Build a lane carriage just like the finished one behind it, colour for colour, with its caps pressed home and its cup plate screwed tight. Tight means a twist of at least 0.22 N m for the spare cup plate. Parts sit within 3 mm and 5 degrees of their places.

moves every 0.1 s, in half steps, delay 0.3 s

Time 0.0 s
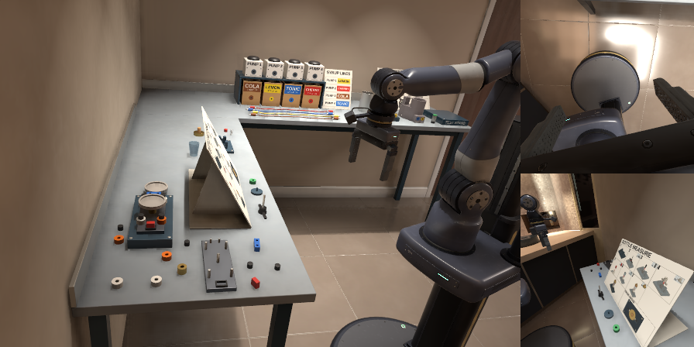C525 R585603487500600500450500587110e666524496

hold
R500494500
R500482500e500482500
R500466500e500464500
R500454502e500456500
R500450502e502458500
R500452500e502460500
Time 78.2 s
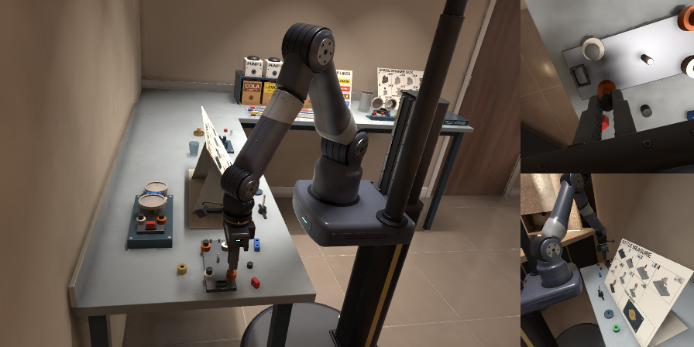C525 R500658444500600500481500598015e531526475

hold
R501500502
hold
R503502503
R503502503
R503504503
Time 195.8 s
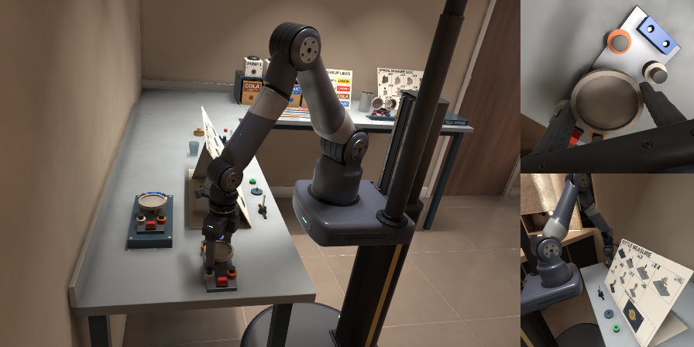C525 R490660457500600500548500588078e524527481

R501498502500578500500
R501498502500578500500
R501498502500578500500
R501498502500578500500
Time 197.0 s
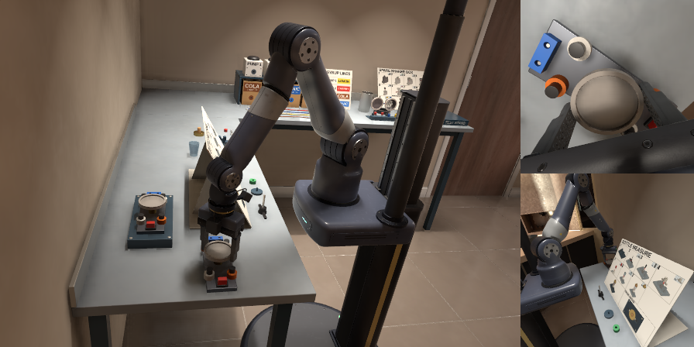C525 R490660457500600500589500454078e524527481

hold
hold
hold
hold
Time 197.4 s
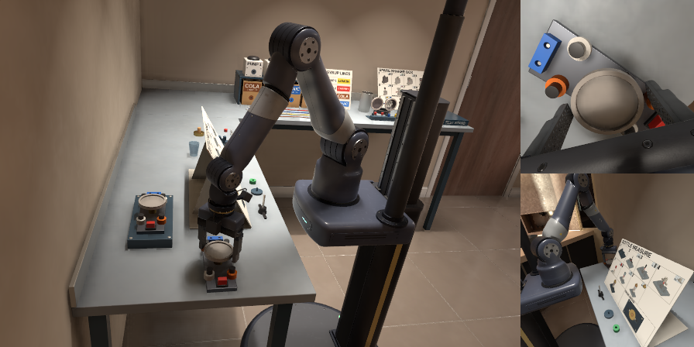C525 R490660457500600500589500454096e524527481

R501500502500474500500
R501500502500426500500
R503498501500392500500
R503498503500382500500
R501498504499380498500
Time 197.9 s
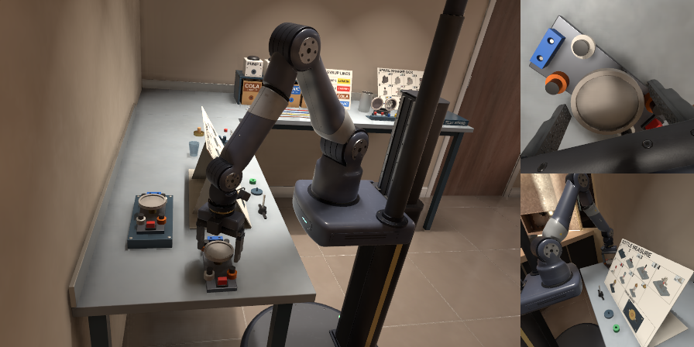C525 R490660457500600501595500468097e524527481

R499500503499382498500
R500500500500382500500
R501498502500382500500
R501498502500384500500
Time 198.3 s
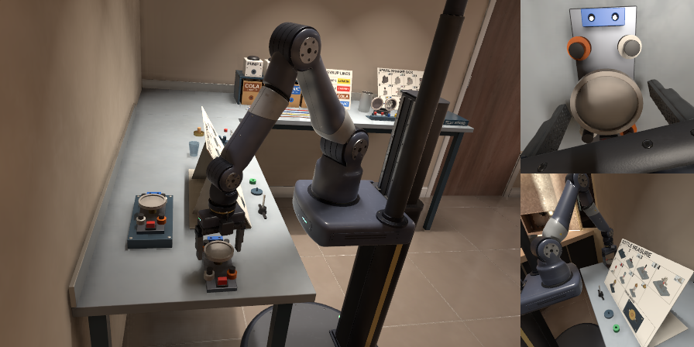C525 R490660457500600501585499553097e524527481

R501500502500380500500
R503500503499378498500
R503500501499382498500
R503498501500382500500
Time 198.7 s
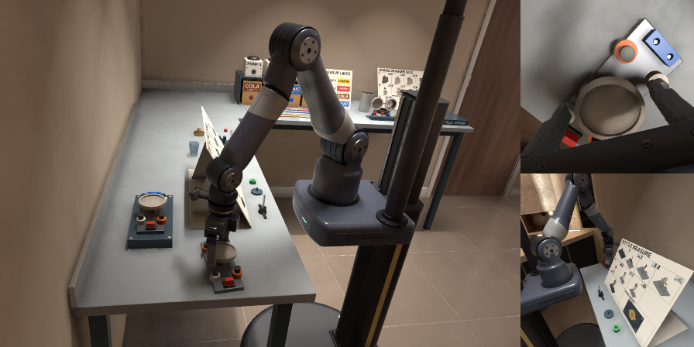C525 R490660457500600501512499599097e524527481

R500498500498382501500
R498498501500408500500
R501500502500548500500
hold
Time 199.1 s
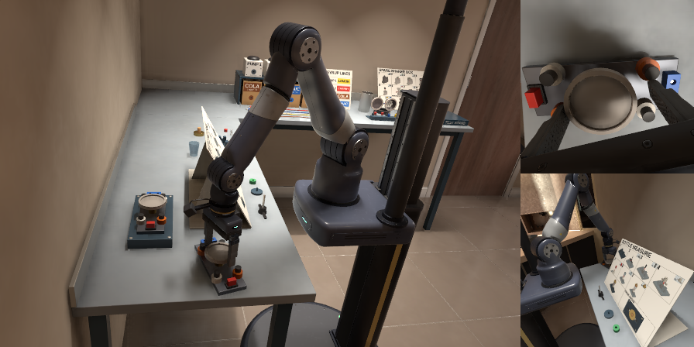C525 R491660458500600501429499570097e524527481

hold
hold
hold
R501498502500502500513
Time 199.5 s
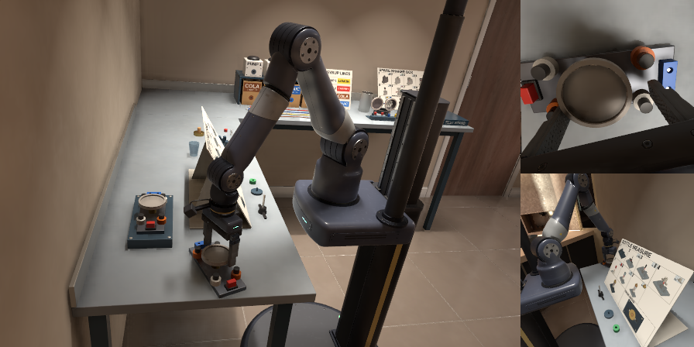C525 R490660457500600501436499577097e524527481

R501498502500506500500
R501498502500508500500
R501500502500508500500
R502500499500508500500
R502500499500510500500
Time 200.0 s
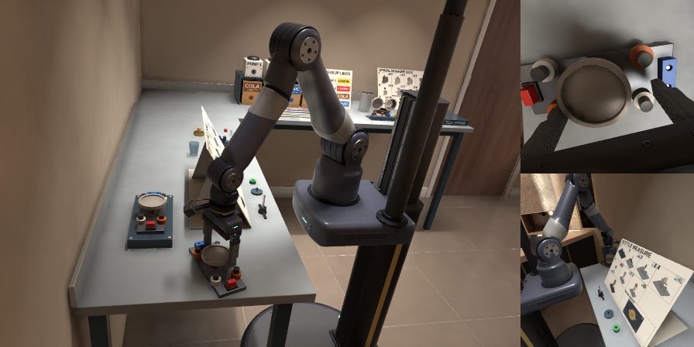C525 R490660458500600501438499578108e524527481

R499498498498510501500
R499498498498510501500
R499498498501508502500
hold
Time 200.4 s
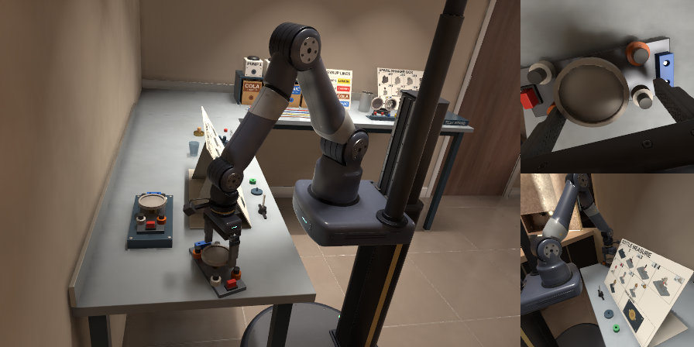C525 R491660458500600501442499582109e524527481

R499500498498502501500
hold
hold
hold
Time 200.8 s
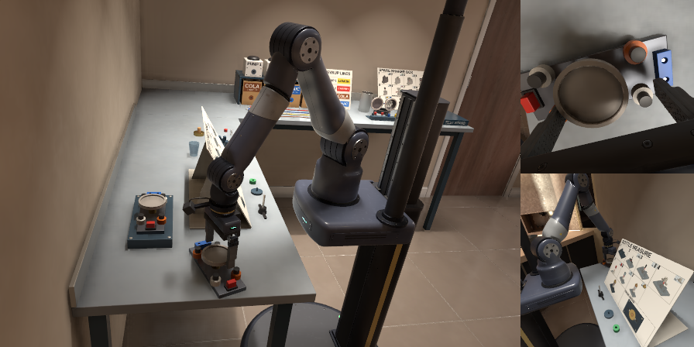C525 R491660458500600502446499584109e524527481

hold
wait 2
R501498502500480500500
R501498502500440500500
R503500503500408500500
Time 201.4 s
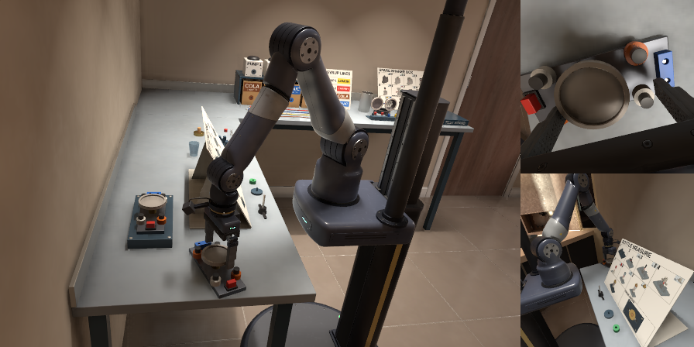C525 R490660457500600501447499585110e524527481

R501500502500416500500
R501498502500536500500
R500498500
hold
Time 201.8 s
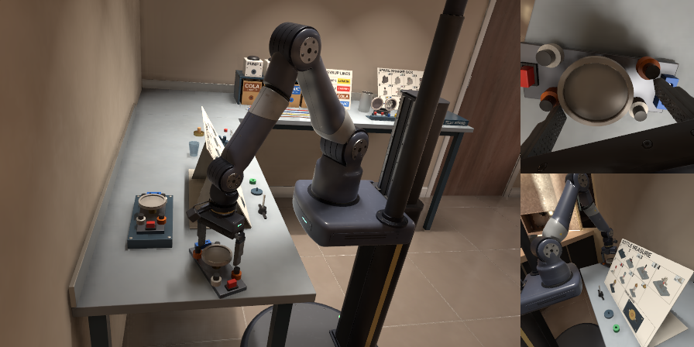C525 R490660458500600501414499551110e524527481

hold
hold
R501498502500504500500
R501498502500508500500
R501498502500508500500
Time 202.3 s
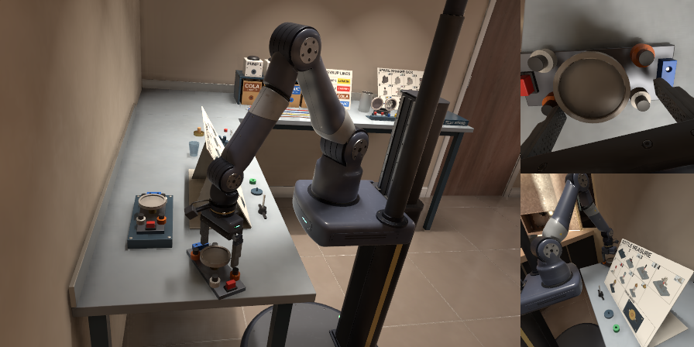C525 R490660457500600501428499570110e524527481

R501500502500508500500
R501500502500508500500
R501498502500508500500
R501498502500508500500
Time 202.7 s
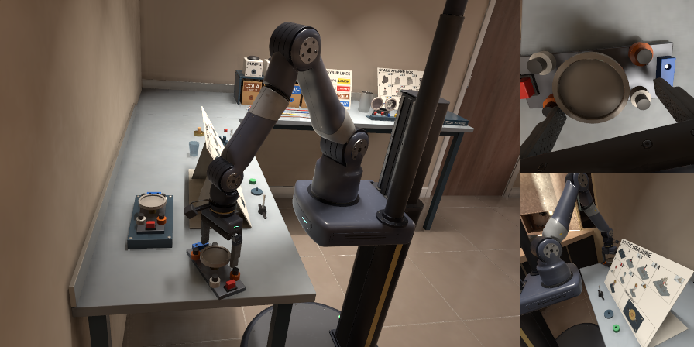C525 R490660457500600501431499573110e524527481

R501498502500508500500
R501498502500506500500
R501498502498504501500
hold
